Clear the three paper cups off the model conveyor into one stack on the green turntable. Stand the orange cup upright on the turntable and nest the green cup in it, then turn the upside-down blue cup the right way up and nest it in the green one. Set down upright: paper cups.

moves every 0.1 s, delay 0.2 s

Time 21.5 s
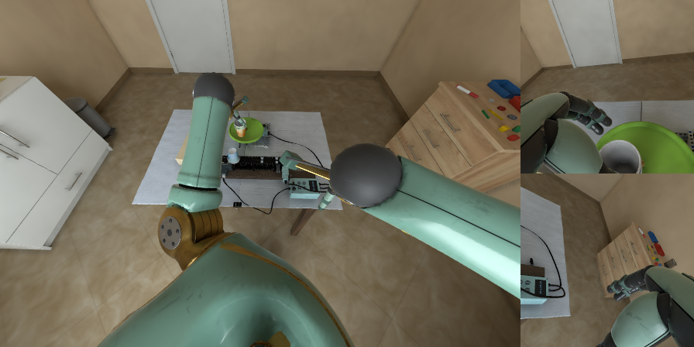C557 R541577291500600500572500569081t513490603i518589604m503589605e561527231 L480618391546585525552498415063t513498605i518424605m503423605e482546320

L493503445502500499500
L492505448e514498493
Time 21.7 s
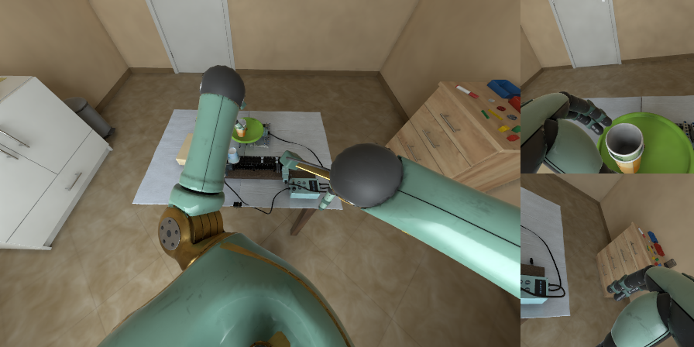C557 R541577291500600500572500569081t513490603i518589604m503589605e561527231 L479616381547584527552498414063t513498605i518424605m503423605e487542316

L493506454500501499500e509501497
L495505462500501499500
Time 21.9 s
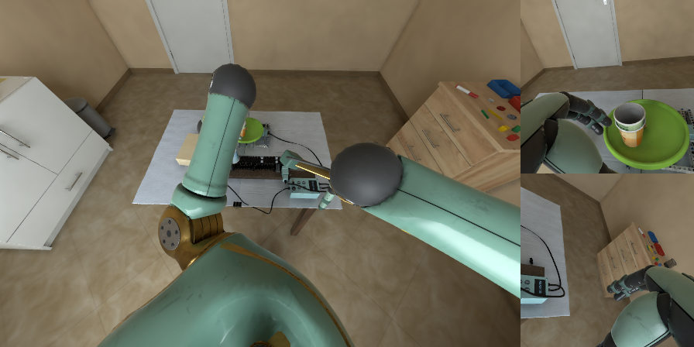C557 R541577291500600500572500569081t513490603i518589604m503589605e561527231 L478617369547584528552500414063t513498605i518424605m503423605e491540314

L496504468
L497503476500500500500
